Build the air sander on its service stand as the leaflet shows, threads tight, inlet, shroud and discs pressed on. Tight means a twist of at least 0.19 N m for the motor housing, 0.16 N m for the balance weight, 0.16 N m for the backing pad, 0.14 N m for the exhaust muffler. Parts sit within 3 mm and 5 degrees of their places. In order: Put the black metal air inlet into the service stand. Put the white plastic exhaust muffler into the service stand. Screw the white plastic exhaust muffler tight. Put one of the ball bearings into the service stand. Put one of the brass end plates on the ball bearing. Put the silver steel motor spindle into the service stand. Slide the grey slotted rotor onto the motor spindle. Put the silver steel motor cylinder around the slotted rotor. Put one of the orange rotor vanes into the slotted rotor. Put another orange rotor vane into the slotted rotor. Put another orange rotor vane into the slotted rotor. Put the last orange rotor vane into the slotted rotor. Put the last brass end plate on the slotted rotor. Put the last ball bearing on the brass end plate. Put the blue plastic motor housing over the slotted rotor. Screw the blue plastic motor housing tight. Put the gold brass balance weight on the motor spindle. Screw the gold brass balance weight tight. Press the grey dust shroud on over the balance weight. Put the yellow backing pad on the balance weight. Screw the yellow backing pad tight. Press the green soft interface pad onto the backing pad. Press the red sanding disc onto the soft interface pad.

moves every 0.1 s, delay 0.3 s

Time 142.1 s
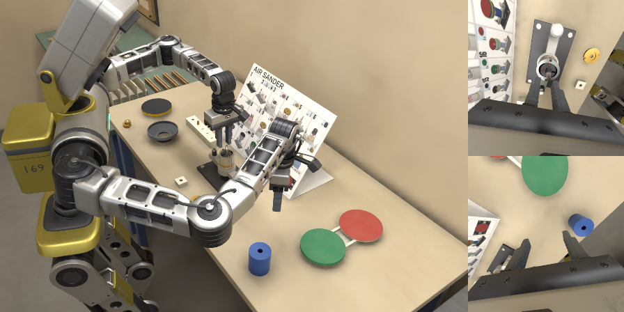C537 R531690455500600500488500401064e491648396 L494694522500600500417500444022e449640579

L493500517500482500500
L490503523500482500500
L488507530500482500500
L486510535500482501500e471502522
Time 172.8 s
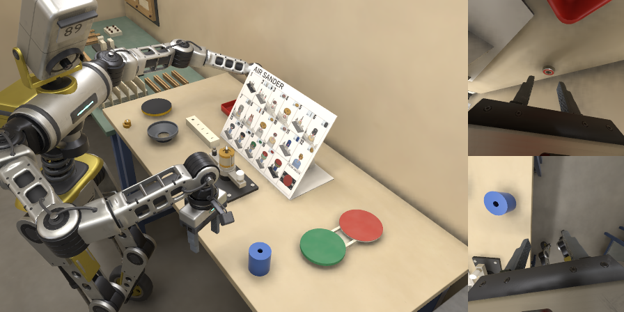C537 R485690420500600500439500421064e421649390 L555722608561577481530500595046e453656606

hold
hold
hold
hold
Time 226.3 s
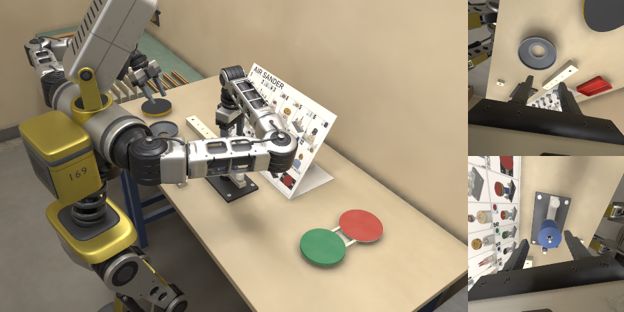C537 R503687517500600500447500415071e529646451 L432693587539590481558492581050e340645581

R538492488500483500500 L470520509508515509500
R535493489500482500500 L470519509508514508500
R534494489500482500500 L469519509508514508500
R534494489500482500500 L470518509508514509500
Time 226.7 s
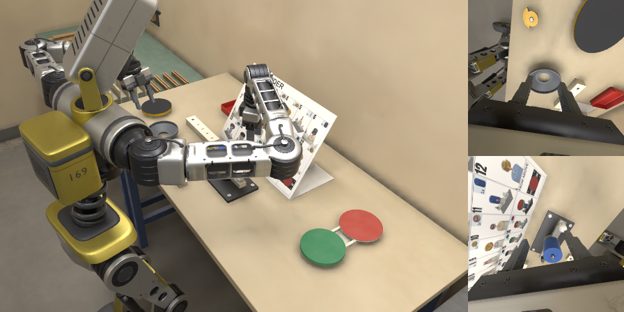C537 R522683511500600500474500403071e530644440 L417703591522597486577492563050e336645579

R534493489500482499500 L473517509507513508500
R534493489500482499500 L476514508506512507500
R533493489500481500500 L482511505505508505500
R533494489500482500500 L489507503503505503500
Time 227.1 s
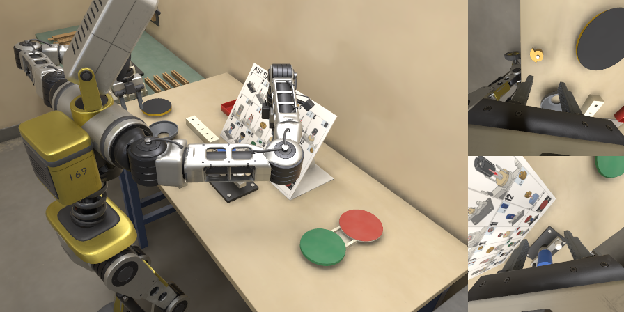C537 R535680506499600500498500400071e530643437 L406710594509599493588495546050e333645576

R531495490500484499500e500493499 L495503502
R526495492500486499500
R519496494500489500500
R512498496500493500500
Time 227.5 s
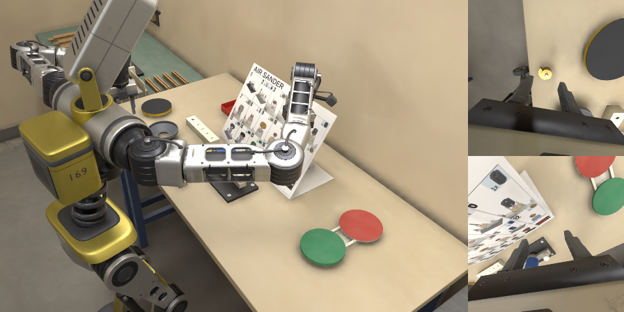C537 R549677502499600500525500403071e530642435 L398715597501600500594499534050e330645574

hold
R501500500
hold
hold
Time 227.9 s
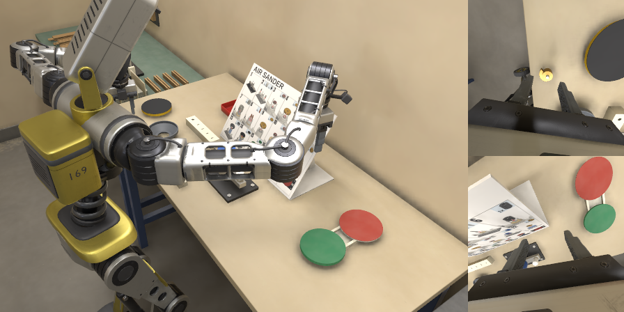C537 R558676499500600500541500409071e530640435 L397715597500600500594500534050e331644574

R500500500
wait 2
L501510501501500501500
L502520502
L502523502
L501520501
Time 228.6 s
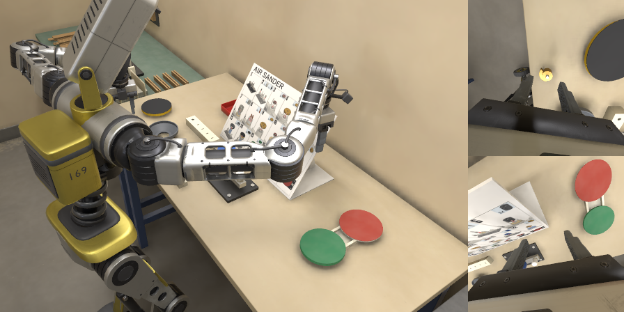C537 R558676499500600500540500409071e530640435 L397715597501600500594500534050e331644574

L500512500
hold
hold
hold
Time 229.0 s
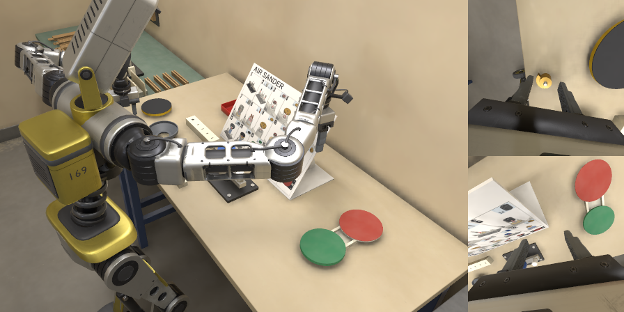C537 R558676499500600500540500409071e530640435 L398724598500600500594500534050e333646577

L500500500500500500460
L500500500500500500460
L500500500500500500460
L500500500500500500490
L500500500500500500490
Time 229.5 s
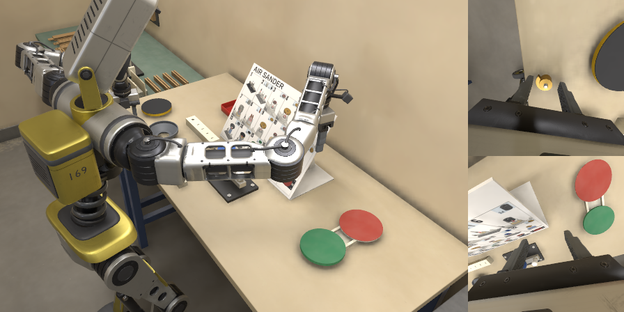C537 R558676499500600500540500409071e530640435 L398724598500600500594500534045e333646577

L500500500500500500490
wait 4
L502490498
L507479495
L517473486
L528473478
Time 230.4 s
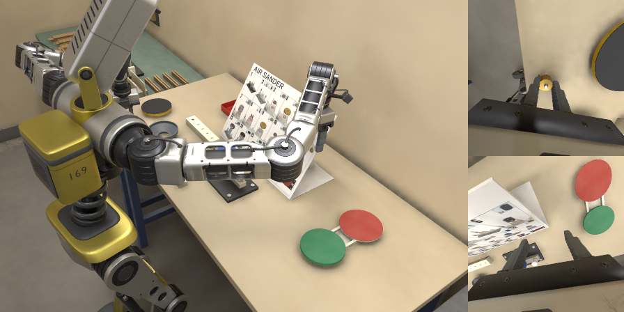C537 R558676499500600500540500409071e530640435 L398724598499600500594500534024e333646577

L536476472
L539480468e530502519
L541483467e536501520
L541484467e542502519
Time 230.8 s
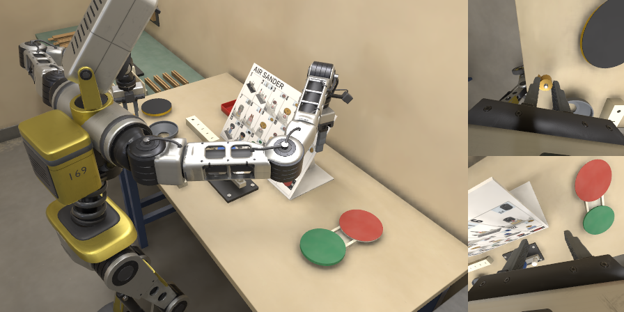C537 R558676499500600500540500409071e530640435 L407713591500600501594500534024e336646578

L541485466e547502517
L541485467e548499515
L541485467
L541485467
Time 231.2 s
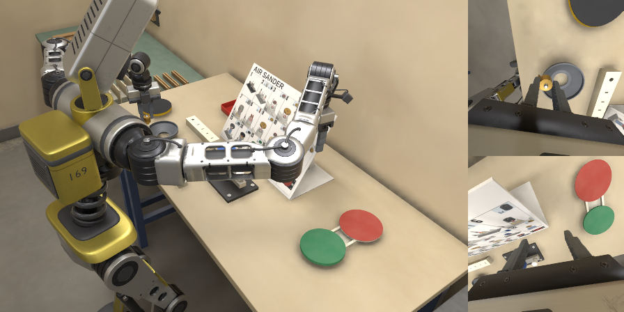C537 R558675499500600500540500409071e530640435 L425706577499600501594500534024e351647587

L542484467
L541484466
L541485466
L541485467
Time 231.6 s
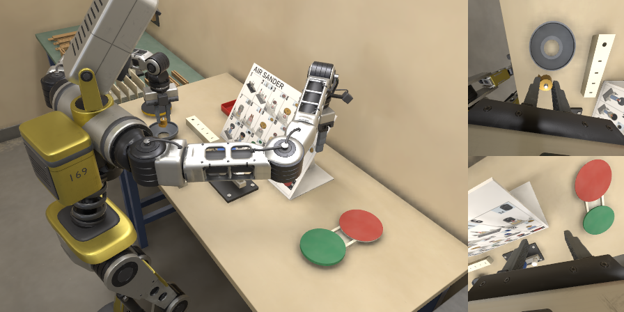C537 R558675499500600500540500409071e530640435 L442699562499600501594500534024e374647592

L541485467e551490486
L541485467e549487481
L541485467
L541485467
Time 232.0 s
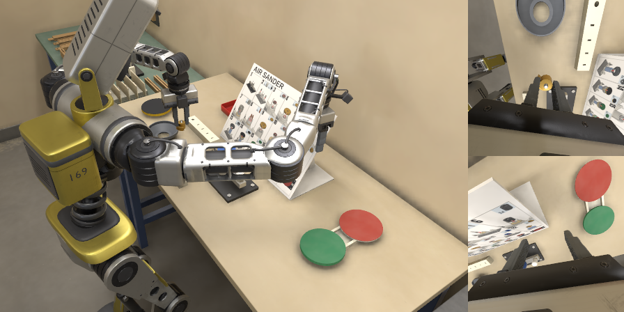C537 R558676499500600500540500409071e530640435 L460693548499600501594501534024e398644589

L541484466
L541487467
L540492468
L536498471
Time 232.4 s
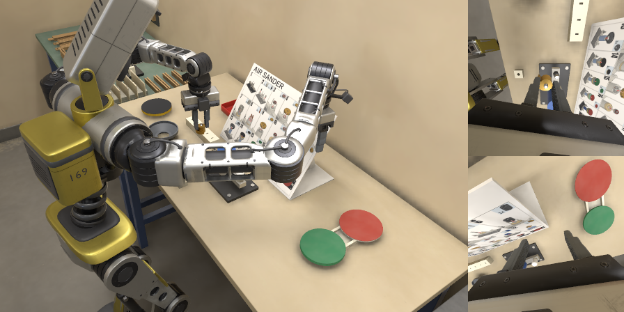C537 R558676499500600500540500409071e530641435 L478686533499600500594501534024e420640579

L525506481
R500500500 L513512491
L505510497499500499500
hold
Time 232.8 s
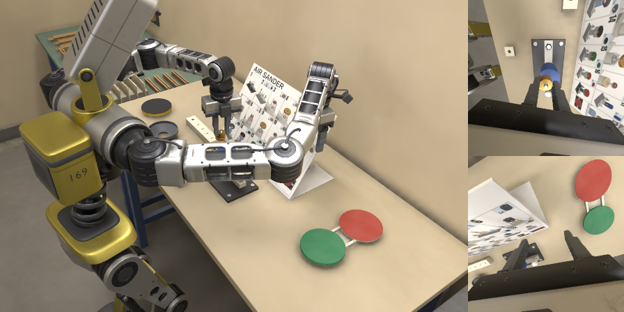C537 R558676499500600500540500409071e530641435 L495684519499600501594501534024e438638562

hold
hold
hold
hold
hold
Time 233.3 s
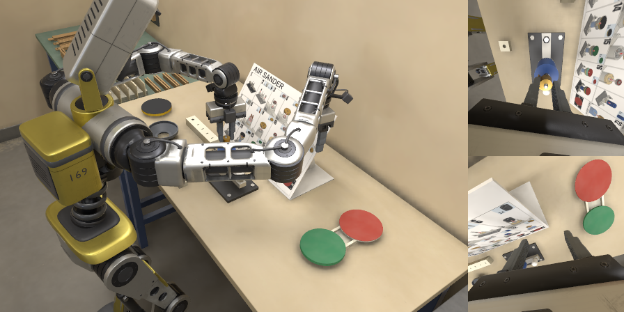C537 R558676499500600500540500409071e530641435 L496687519500600500594500534024e438639561

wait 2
L501504500
L501508500
L501510500
L500509500
L500505500
hold
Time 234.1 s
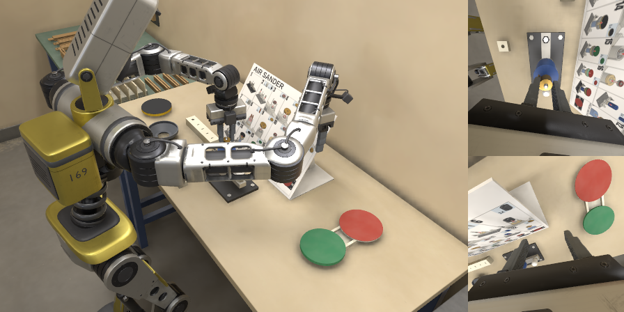C537 R558676499500600500540500409071e530641435 L496689519500600500594500534024e438640561

L500501500
hold
L500501500500504500500e500496500
L500501500500522500500
L500501500500541500500
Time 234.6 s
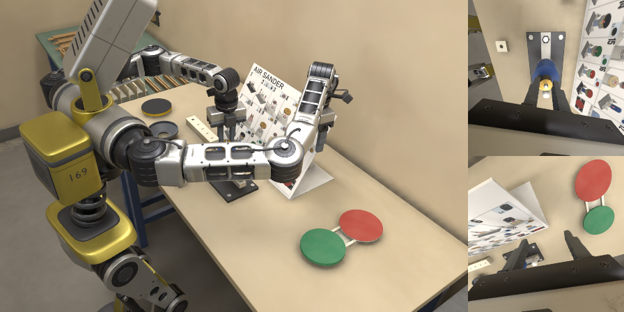C537 R558676499500600500540500409071e530641435 L496691519500600500594500534024e438642561

L500501500500551500500
L500501500500553500500
L500501500500553500500e500498500
L500501500500553500500
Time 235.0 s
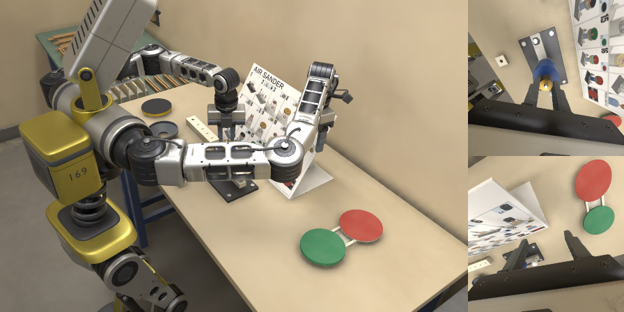C537 R558676499500600500540500409071e530640435 L496691519500600500600500494024e438641561

L500501500500553500500
L500501500500553500500
L500501500500553501500
L500501500500553501500e499499500
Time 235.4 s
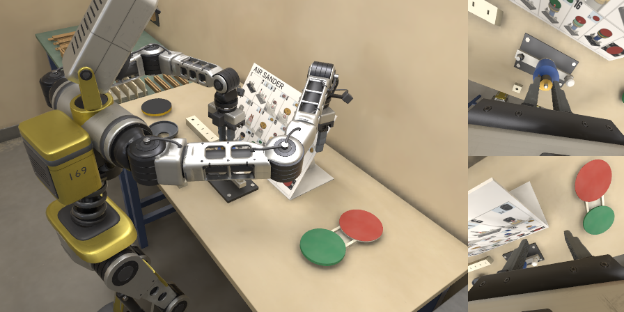C537 R558676499500600500540500409071e530640435 L497691519500600500566500425024e438641561

Re500499500 L500501500500553500500
L500501500500553500500
L500501500500552500500
L500501500500552500500
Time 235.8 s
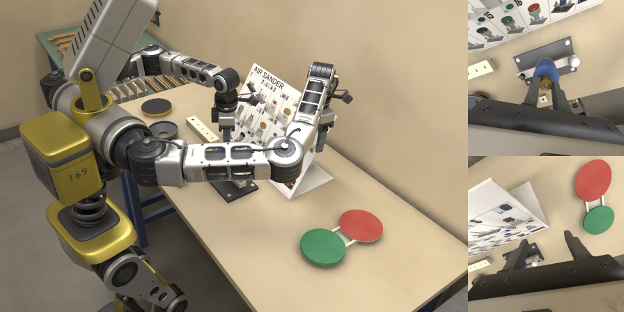C537 R558676499500600500540500409071e530641435 L497691519500600500493500400024e439641561

L500501500500553500500
L500501500500553500500
L500501501501553500500
L500501501501553500500e501498499
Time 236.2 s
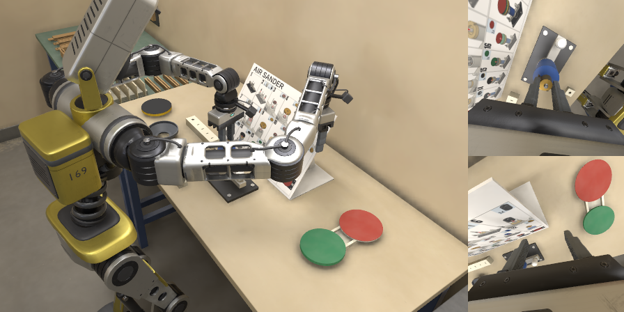C537 R558676499500600500540500409071e530640435 L497691519500600500425500434024e438641561

L500501501500553500500
L500501501500553500500
L500501500501553500500
L500501500501552500500e502498498
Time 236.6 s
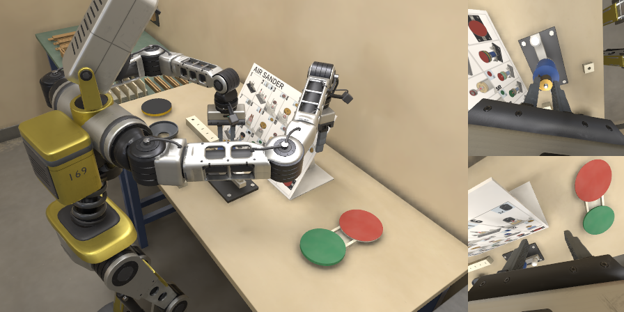C537 R558676499500600500540500409071e530640435 L497691519500600500400500507024e438642561

L500501501500552500500
L500501501500553500500
L500501501501553500500
L500501500501553500500
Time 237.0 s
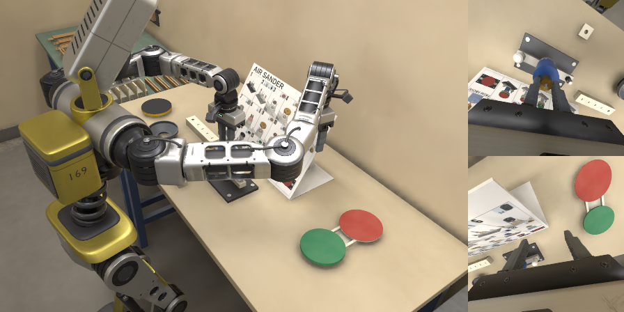C537 R558675499500600500541500409071e530640435 L497691519500600500434500575024e439642561

L500501501500553500500e501497499
L500501501500549500500
L500501501500531500500
hold
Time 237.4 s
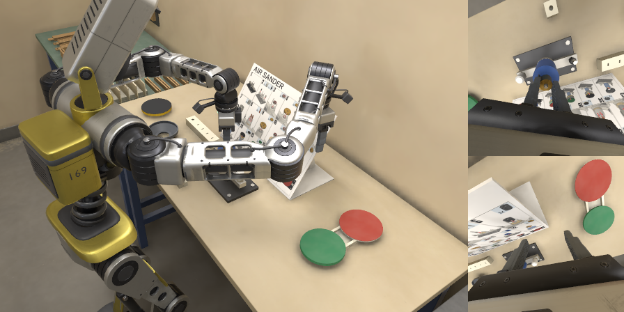C537 R558676499500600500540500409071e530640435 L497691519500600500507500600024e438642561

L500501500501502500500
hold
L500500500500500500500
hold
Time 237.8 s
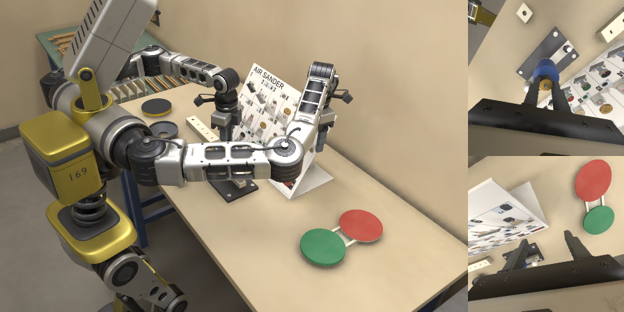C537 R558676499500600500540500409071e530640435 L497691519500600500543500590024e438642561

hold
hold
hold
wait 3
L500500500500500500513
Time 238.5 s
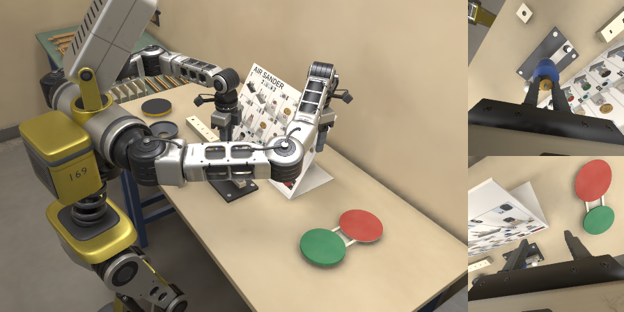C537 R558676499500600500540500409071e530640435 L496691519500600500543500590024e438642561

hold
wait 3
L500500500500485500500
L500501500500463500500
L500501500500449500500
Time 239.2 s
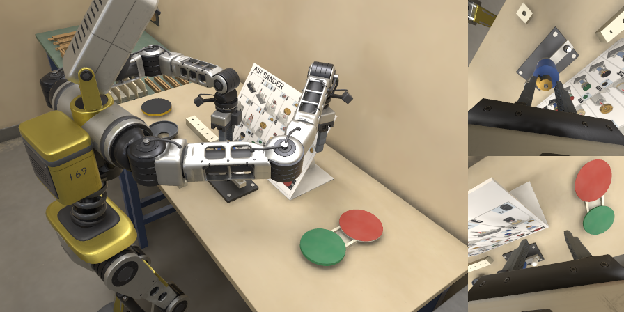C537 R558676499500600500540500409071e530640435 L496691519500600500543500590037e438642561

L500501501500446500500e500498500
L500501501500445500500
L500500500500444500500
L500499500500445500500
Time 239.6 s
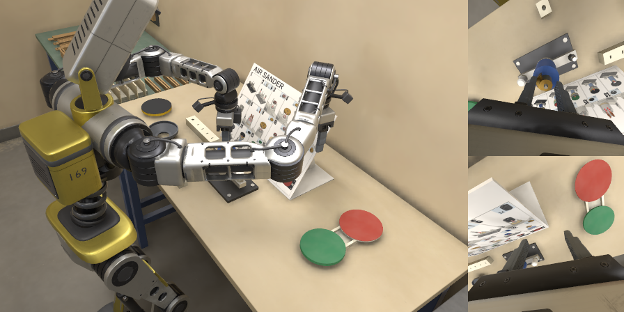C537 R558676499500600500540500409071e530640435 L497692519500600500489500599037e438642561

L500500500500445500500
L500500500500445500500e501497499
L500500500500445501500
L500500500500444500500
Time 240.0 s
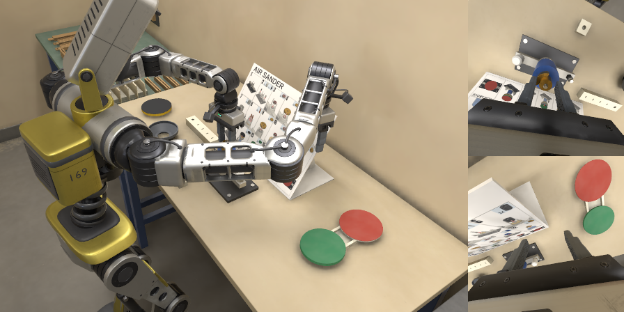C537 R558676499500600500540500409071e530640435 L497692519501600500420500560037e438642561

L500501500500444500500
L500500500500445500500e500499500
L500500500500445500500
L500500499500445500500
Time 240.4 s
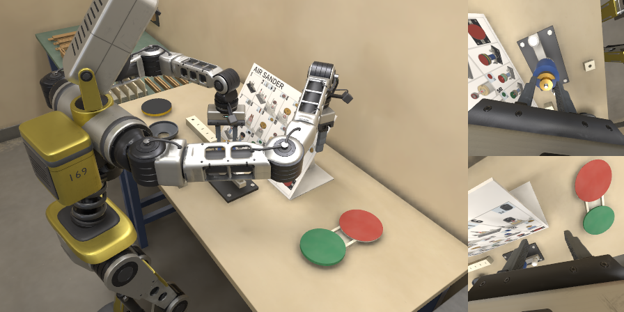C537 R558676499500600500540500409071e530640435 L497692519500600500402500481037e438642561

L500500500500445500500e501499499
L500500500500445500500
L500500500500444500500
L500500500500444500500e500500500
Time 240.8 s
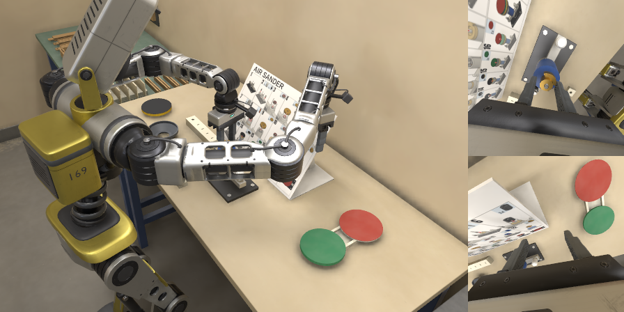C537 R558676499500600500540500409071e530640435 L497692519500600500438500421037e439642561

L500500500500445500500
L500500500500445500500e500498500
L500500500500445500500
L500500500500445499500
